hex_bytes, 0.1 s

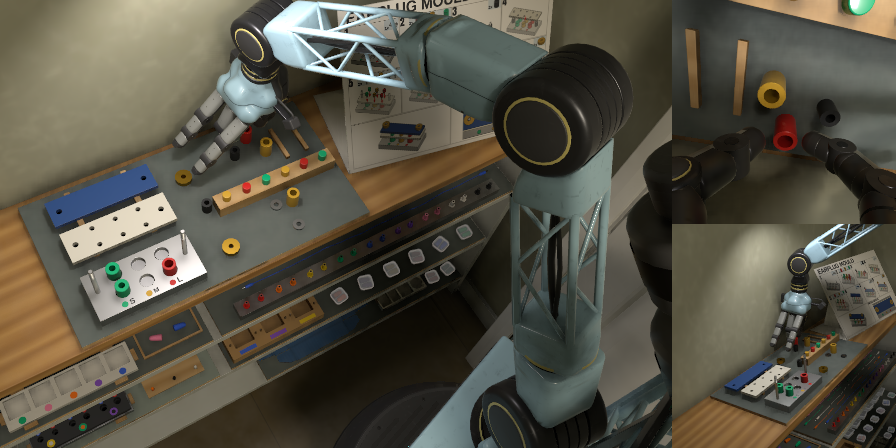R -32 1053 801, -10 99 12, -77 0 -64, 31, tips 0 -29 176, 30 125 157, 0 26 178, -30 123 159. Camera 1108, 11 86 50, 99 -12 0

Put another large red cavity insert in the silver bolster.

80280381B8077F581ECBB800800800800800800800800800800800800
